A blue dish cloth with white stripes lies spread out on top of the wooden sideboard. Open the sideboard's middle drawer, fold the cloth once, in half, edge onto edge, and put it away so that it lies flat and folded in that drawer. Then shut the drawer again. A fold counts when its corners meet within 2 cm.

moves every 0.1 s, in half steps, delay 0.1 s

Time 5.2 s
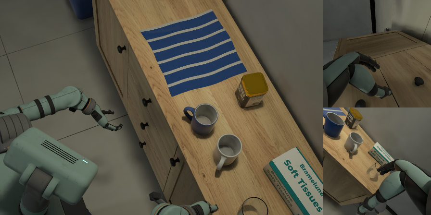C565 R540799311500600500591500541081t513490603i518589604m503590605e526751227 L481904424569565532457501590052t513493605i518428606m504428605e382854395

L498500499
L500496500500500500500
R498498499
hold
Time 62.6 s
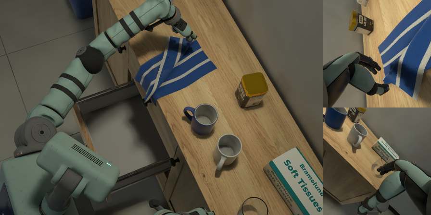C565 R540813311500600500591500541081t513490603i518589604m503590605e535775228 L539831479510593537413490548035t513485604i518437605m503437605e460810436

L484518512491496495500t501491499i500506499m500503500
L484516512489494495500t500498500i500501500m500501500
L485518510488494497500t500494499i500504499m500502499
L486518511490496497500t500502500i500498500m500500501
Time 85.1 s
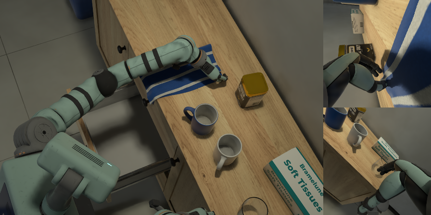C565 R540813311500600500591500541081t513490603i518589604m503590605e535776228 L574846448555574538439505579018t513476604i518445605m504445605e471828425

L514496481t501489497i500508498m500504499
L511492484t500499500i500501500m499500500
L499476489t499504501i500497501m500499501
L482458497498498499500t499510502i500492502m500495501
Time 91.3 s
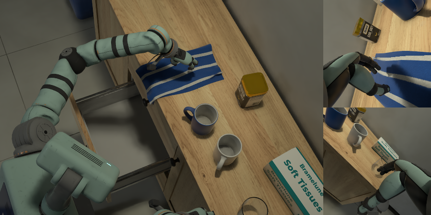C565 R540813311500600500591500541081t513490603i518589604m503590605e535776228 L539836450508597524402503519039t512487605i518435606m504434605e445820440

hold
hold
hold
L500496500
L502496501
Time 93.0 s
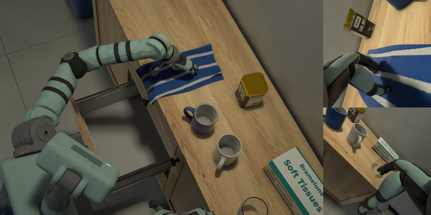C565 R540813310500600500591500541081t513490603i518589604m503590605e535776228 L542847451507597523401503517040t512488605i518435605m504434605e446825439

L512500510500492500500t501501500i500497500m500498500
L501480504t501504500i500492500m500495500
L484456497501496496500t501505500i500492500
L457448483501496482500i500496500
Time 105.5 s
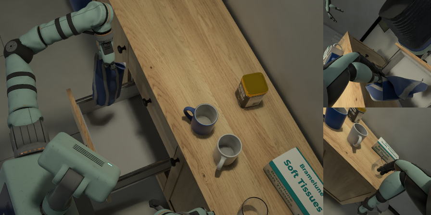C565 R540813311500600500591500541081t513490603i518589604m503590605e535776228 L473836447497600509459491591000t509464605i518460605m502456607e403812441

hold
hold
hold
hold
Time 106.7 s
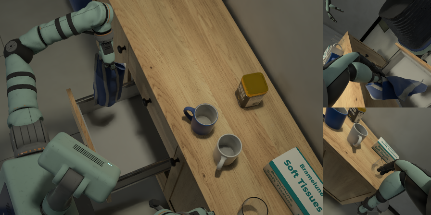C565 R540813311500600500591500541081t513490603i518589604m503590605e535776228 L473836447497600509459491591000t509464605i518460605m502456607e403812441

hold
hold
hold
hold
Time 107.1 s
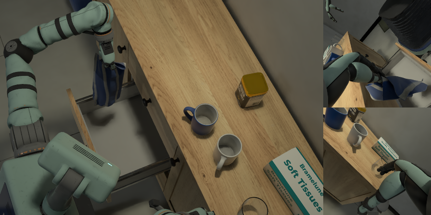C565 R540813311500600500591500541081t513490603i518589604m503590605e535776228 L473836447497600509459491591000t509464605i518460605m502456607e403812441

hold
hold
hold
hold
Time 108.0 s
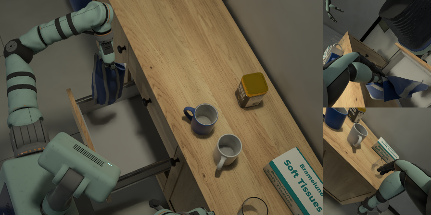C565 R540813311500600500591500541081t513490603i518589604m503590605e535776228 L473836447497600509459491591000t509464605i518460605m502456607e403812441

hold
hold
hold
hold
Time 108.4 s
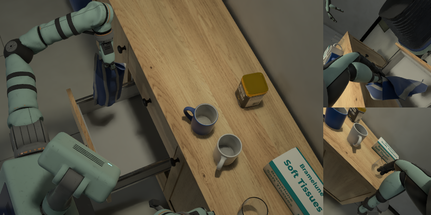C565 R540813311500600500591500541081t513490603i518589604m503590605e535776228 L473836447497600509459491591000t509464605i518460605m502456607e403812441

hold
hold
hold
hold
hold
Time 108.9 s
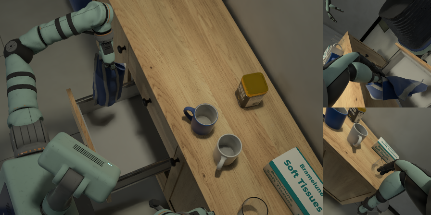C565 R540813311500600500591500541081t513490603i518589604m503590605e535776228 L473836447497600509459491591000t509464605i518460605m502456607e403812441

hold
hold
hold
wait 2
L494534507498502499500
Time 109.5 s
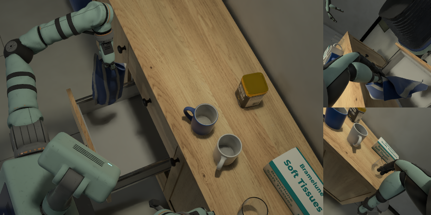C565 R540813311500600500591500541081t513490603i518589604m503590605e535776228 L473836447497600509459491591000t509464605i518460605m502456607e403812441

L489576517
L487592521500500500500
L488592519
L489586517e508564488
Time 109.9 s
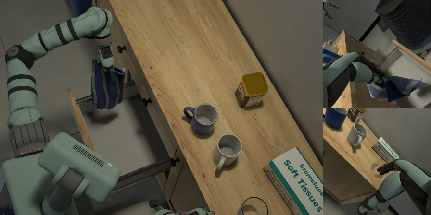C565 R540813311500600500591500541081t513490603i518589604m503590605e535776228 L472850451497600508460492591000t509464605i518460605m502456607e402821440

L490578518e513562485
L490574518502500501500e515558486
L489576517
L490576518
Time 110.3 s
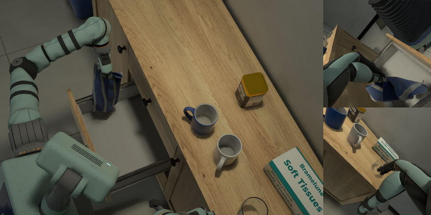C565 R540813311500600500591500541081t513490603i518589604m503590605e535776228 L470870455497600507460492591000t509464605i518460605m502456607e404835437

L490572518
L493568510
L498564499504500501500
L504556487506500502500e518546476
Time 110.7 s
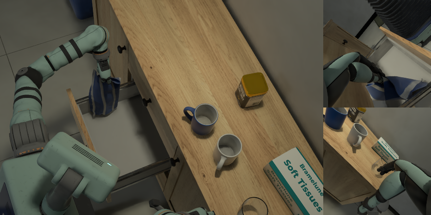C565 R540813311500600500591500541081t513490603i518589604m503590605e535776228 L468887459497600507459492591000t509464605i518460605m502456607e406845433

L509550476506500502500
L510546472506500502500
L511546470506500502500
L514544467508500502500
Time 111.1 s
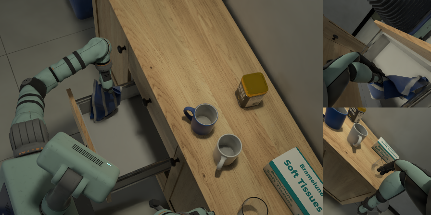C565 R540813311500600500591500541081t513490603i518589604m503590605e535776228 L470900455495599511460488591000t509464605i518460605m502456607e409854428

L515546463508500502500
L516546461506500502500
L516544459506500502500e516536467
L517544457506500502500
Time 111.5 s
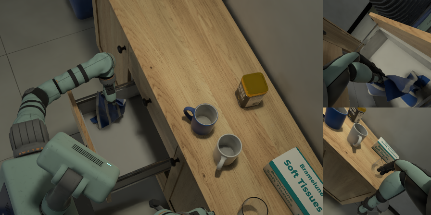C565 R540813311500600500591500541081t513490603i518589604m503590605e535776228 L473911448493599515460483590000t509464605i518460605m502456607e410862422

L516542461506500502500
L509524476
L503504490502500501500
hold
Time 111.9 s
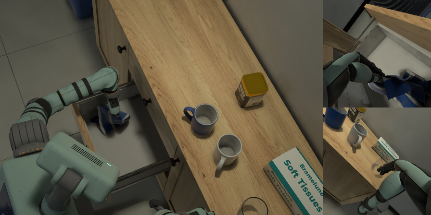C565 R540813311500600500591500541081t513490603i518589604m503590605e535776228 L476920441492598519460480589000t509464605i518460605m502456607e412868416

hold
hold
L500496500
hold
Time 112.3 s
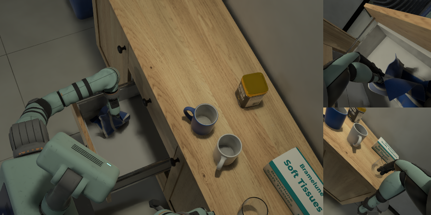C565 R540813311500600500591500541081t513490603i518589604m503590605e535776228 L476920440492598519460479589000t509464605i518460605m502456607e412868416

hold
hold
hold
hold
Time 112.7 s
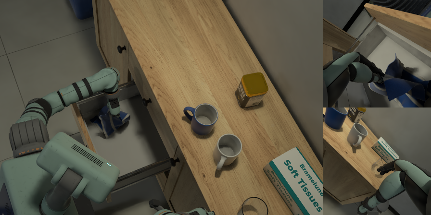C565 R540813311500600500591500541081t513490603i518589604m503590605e535776228 L477920440492598519460479589000t509464605i518460605m502456607e412868416

hold
hold
hold
hold
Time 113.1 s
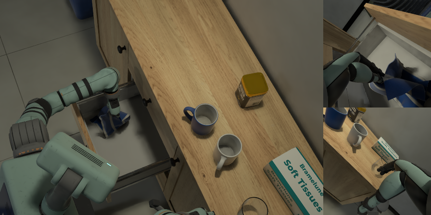C565 R540813311500600500591500541081t513490603i518589604m503590605e535776228 L477920440492598519460479589000t509464605i518460605m502456607e412868416

hold
L507502483508488507500
L515506465517478511500
L516508459519474512500
L518510460519472512500e510522474
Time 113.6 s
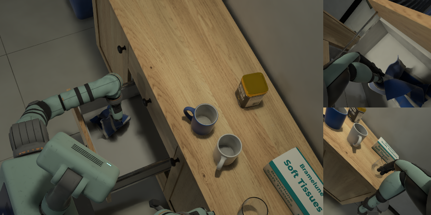C565 R540813311500600500591500541081t513490603i518589604m503590605e535776228 L478922436484595526452469582000t509464605i518460605m502456607e412869414

L519514458519474512500e517524472
L519520458517474511500
L519524458515476513500
L519526458515478513500
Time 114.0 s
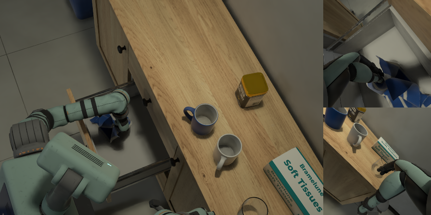C565 R540813311500600500591500541081t513490603i518589604m503590605e535776228 L482926427468589534440454566000t509464605i518460605m502456607e414874408

L518526460515478513500
L517524463513480512500
L509514476508488509500
hold
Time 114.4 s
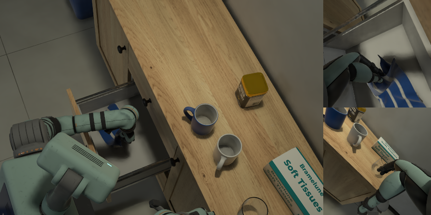C565 R541813311500600500591500541081t513490603i518589604m503590605e535776228 L486932419454581536436442551000t509464605i518460605m502456607e421877403

hold
hold
hold
hold
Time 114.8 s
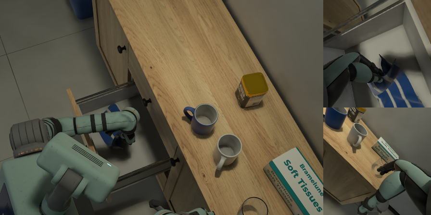C565 R540813311500600500591500541081t513490603i518589604m503590605e535776228 L486932419454581537437441550000t509464605i518460605m502456607e422878402

hold
hold
hold
hold
hold
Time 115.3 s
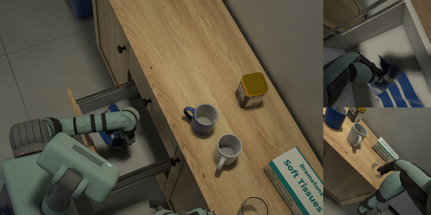C565 R540813310500600500591500541081t513490603i518589604m503590605e535776228 L486932419454581536437441550000t509464605i518460605m502456607e422878402

hold
hold
hold
hold
hold
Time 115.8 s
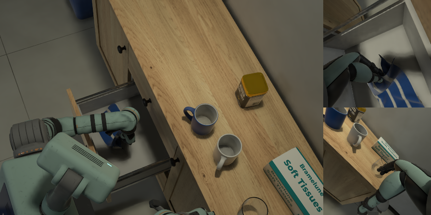C565 R540813310500600500591500541081t513490603i518589604m503590605e535776228 L486932419454581536437441550000t509464605i518460605m502456607e422878402

hold
hold
hold
L507508490493510494500
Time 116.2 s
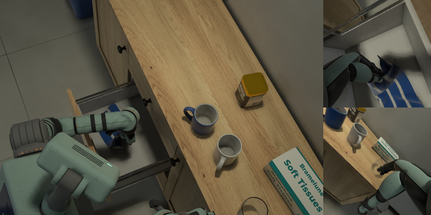C565 R540813310500600500591500541081t513490603i518589604m503590605e535776228 L486932419454581536437441550000t509464605i518460605m502456607e422878402

L514520479485522487500
L518524476484526485500
L518526476484526485500
L518526476482528484500
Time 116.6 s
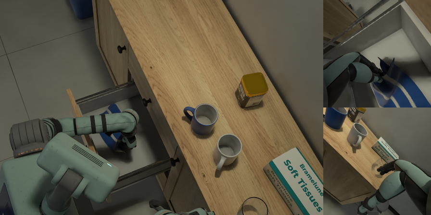C565 R540813311500600500591500541081t513490603i518589604m503590605e535776228 L490937414467588534441452565000t509464605i518460605m502456607e422878402

L517524478482526484500
L517524478482526484500
L514522479484524485500
L508512488490514491500
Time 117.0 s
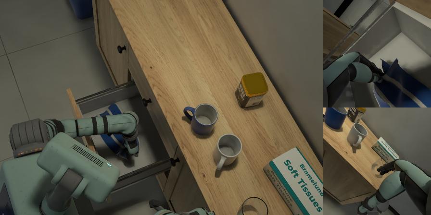C565 R540813311500600500591500541081t513490603i518589604m503590605e535776228 L494944409484595526452469582000t508463605i518461605m502456607e424878401

hold
hold
L500496500
hold
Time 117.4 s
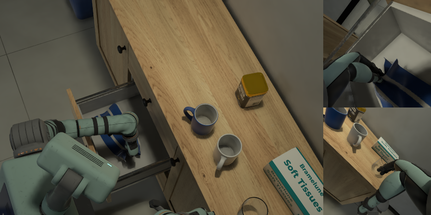C565 R540813310500600500591500541081t513490603i518589604m503590605e535776228 L495945408487596524454472584000t508463605i518461605m502456607e425878400

L498498499500502500500
hold
L500496500
hold
hold
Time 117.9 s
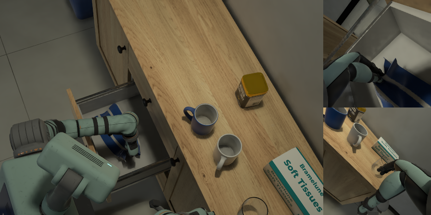C565 R540813311500600500591500541081t513490603i518589604m503590605e535776228 L495945408487596524455472585000t508463605i518461605m502456607e425878400

hold
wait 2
L503506490
L510516482
L512520481498498499500
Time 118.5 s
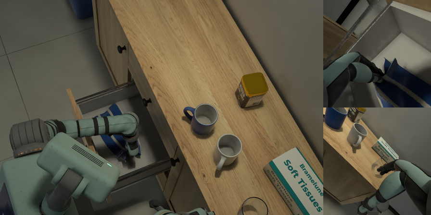C565 R540813311500600500591500541081t513490603i518589604m503590605e535776228 L496946407487596524455472585000t508463605i518461605m502456607e425878400

L510518480
L510518480499498498500
L511520483
L508520486499498498500
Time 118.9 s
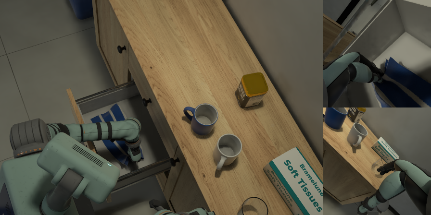C565 R541813311500600500591500541081t513490603i518589604m503590605e535776228 L498951403487596523454474585000t508463605i518461605m502456607e429880397

L506520487
L507520490498498499500
L505518491498498499500t509464481
L502510494t507475488i497513492m502509493
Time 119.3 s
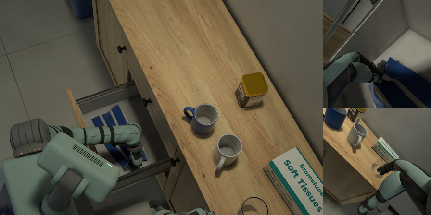C565 R540813310500600500591500541081t513490603i518589604m503590605e535776228 L500957400488597522452475584000t508463605i518461605m502456607e432880395

Lt505497497i499496499m501496498
Lt505512500i500485502m501491498
Lt505517500i499484501m501489499
Lt505518500i499484500m502490499
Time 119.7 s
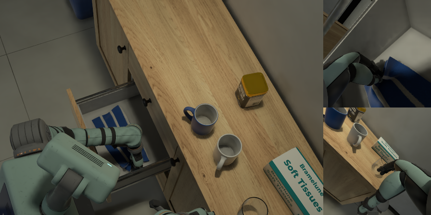C565 R540813310500600500591500541081t513490603i518589604m503590605e535776228 L501958400488597521452476584000t509464604i518456605m502451606e433880394

Lt501509500i499493500m501495500
Lt500502500i500498500m501499500
Li500501500m500501500
hold
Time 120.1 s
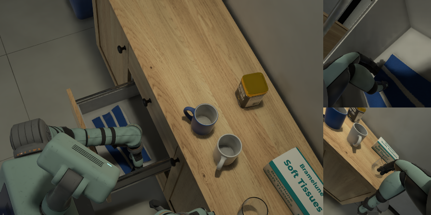C565 R541813310500600500591500541081t513490603i518589604m503590605e535776228 L501958400488597521452476584024t513479604i518442605m504442605e433880394

Li500501500
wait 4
L500496500
hold
L500498500
hold
hold
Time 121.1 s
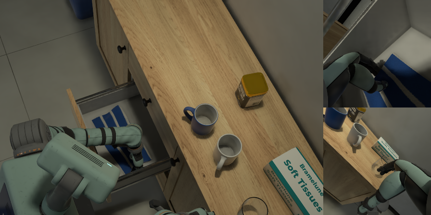C565 R541813310500600500591500541081t513490603i518589604m503590605e535776228 L501958400488597521452476584022t513478604i518443605m504443605e434880394

L502492494488500492500
L503486488479500487500
L500474492484500489500
L499460496492500493500e486502498
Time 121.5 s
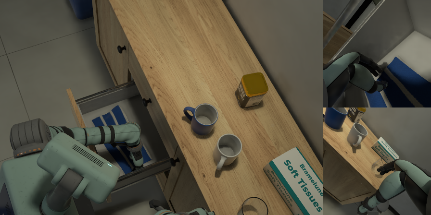C565 R541813310500600500591500541081t513490603i518589604m503590605e535776228 L502957398493599512451486586022t513478604i518443605m504443605e433880395

L498454499
L493454504
L481452522501502502500
L468454538503506503500
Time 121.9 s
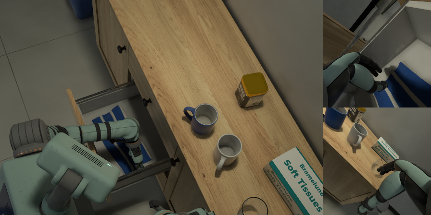C565 R540813310500600500591500541081t513490603i518589604m503590605e535776228 L501947399495599510451489586022t513478604i518443605m504443605e428880395

L453462555505508504500
L442470568505510504500
L438478576505510504500
L437488577505508504500e472480531
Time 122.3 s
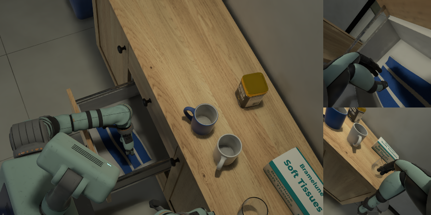C565 R540813311500600500591500541081t513490603i518589604m503590605e535776228 L490940412494599514457485589022t513478604i518443605m503443605e419877403

L439502578505506504500e479484521
L440516576
L442522577506500502500
L448522570506500502500
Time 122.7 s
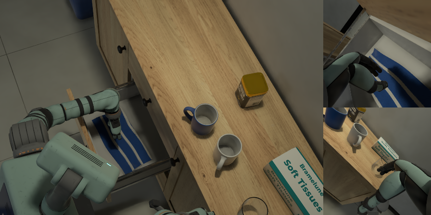C565 R540813311500600500591500541081t513490603i518589604m503590605e535776228 L476942430493598517460481590022t513478604i518443605m504443605e414873409

L469514543
L490502514
hold
L499496498
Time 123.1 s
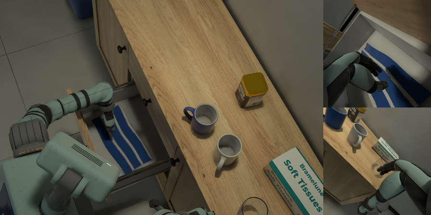C565 R540813311500600500591500541081t513490603i518589604m503590605e535776228 L471945438492598519460480589022t513478604i518443605m504443605e413871412

hold
hold
L501452498498500499500
L501408496496500499500
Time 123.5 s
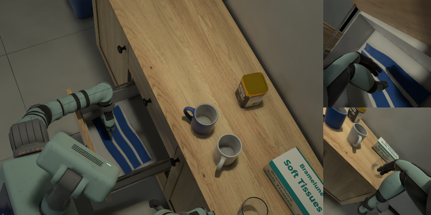C565 R540813311500600500591500541081t513490603i518589604m503590605e535776228 L471943437492598519460480589022t513478604i518443605m503443605e413871411

L499396496494500498500
L497396495495500496500
L492396493495500494500e465466525
L481400488495500490500t500498500i500503500m500503500e456468516
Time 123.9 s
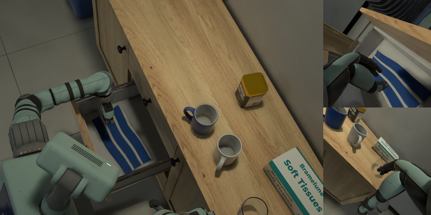C565 R540813311500600500591500541081t513490603i518589604m503590605e535776228 L471921437494598517460482590022t513478604i518443605m503443605e404864418

L459420477497502480500t500497499i500503499m500501499
L436442469502502471500t501486496i500509497m500504498
L425462463506502466500t500497500i500502500m500503500
L422476462506504466500t500492498i500505499m500503500e409512404
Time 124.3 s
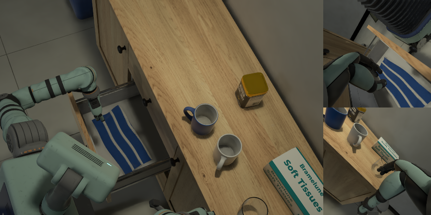C565 R540813311500600500591500541081t513490603i518589604m503590605e535776228 L461905431512598518458489590011t513471603i518449604m504446604e387859415

L421482464506504466500t501486495i499510497m500506499e424512392
L423488465508502467500t500502500i500499500m500500501e434508385
L423502465508502467500t500496499i500503499m500502499e450508379
L429522466508502467500t499510503i501493502m500497501
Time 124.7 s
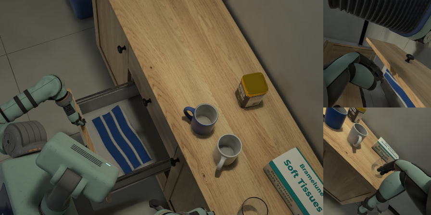C565 R540813311500600500591500541081t513490603i518589604m503590605e535776228 L444902424537590523458494591002t514466601i517453603m504449604e369860391

L445552475506502473500t499507503
L463582485504502478500i500495502
L474596488503502482500t500504501
L480590490504502487500e527526479
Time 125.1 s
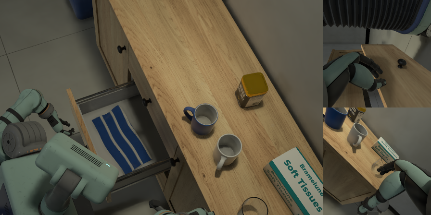C565 R540813310500600500591500541081t513490603i518589604m503590605e535776228 L434916419555580525459499591013t512473604i518447605m503447605e368865370

L487554494502500492500e512510495
hold
L498498499
L498498499501500502500
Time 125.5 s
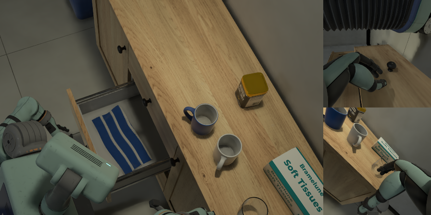C565 R540813311500600500591500541081t513490603i518589604m503590605e535776228 L432926418559576526459501591014t513474604i517447605m503447605e371868367

hold
hold
L521500508
L541504516
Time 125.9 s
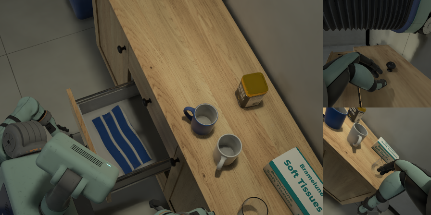C565 R540813311500600500591500541081t513490603i518589604m503590605e535776228 L433927419559577526459500591014t513474604i517447605m503447605e371868367

L546506520
L548504522
L557502525
L572500532
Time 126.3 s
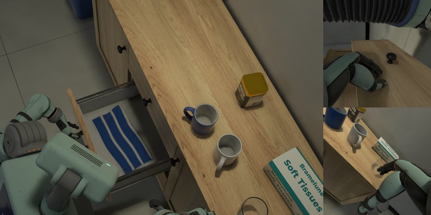C565 R540813311500600500591500541081t513490603i518589604m503590605e535776228 L443928423559577526460500591013t513474604i517447605m504448604e377872373

R500498500 L585500538m499498502e559526547
L592498540e565526548
L594496542m499497503e568520551
L592496542e572516553
